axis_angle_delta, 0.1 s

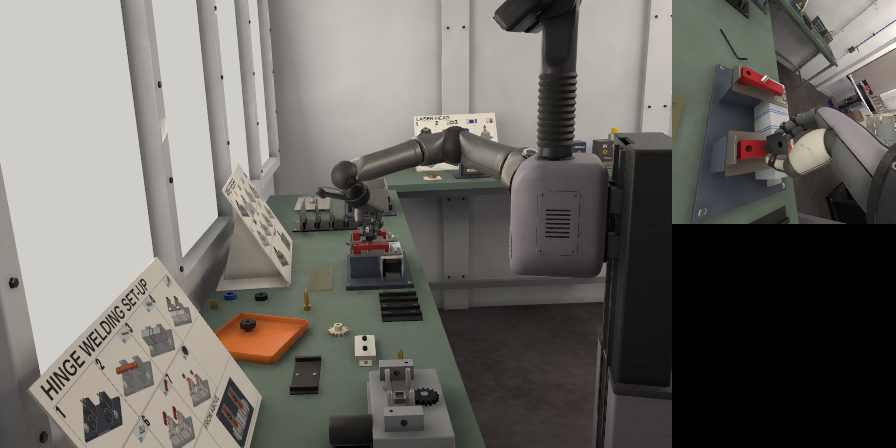R 482 -292 969, 1 0 -100, -43 -90 0, 24, tips 12 20 104, 19 57 105, 5 57 105, -9 36 47. Base. Camera 110 1194 1403, 28 -93 -25, -96 -28 -5

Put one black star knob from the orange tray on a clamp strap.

position: 0.1 0.1 -0.1; rotation: 0.36 0.27 0.89 0.2; gripper: 1.0; thumb: 0.5 2.7 -1.1; index: -0.2 -1.6 -0.5; middle: 0.0 -1.3 -0.5; ring: 0.0 0.0 0.0
base: 0.0 0.0 0.0
